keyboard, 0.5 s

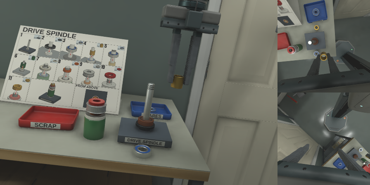R 472 -71 709, 0 100 0, -81 0 -59, 128. L 113 94 536, -1 100 0, 100 1 5, 29. Base. Camera 1173, 3 26 97, 99 -13 0

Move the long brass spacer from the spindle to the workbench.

R> w1 L> d26 f109 s22 x29
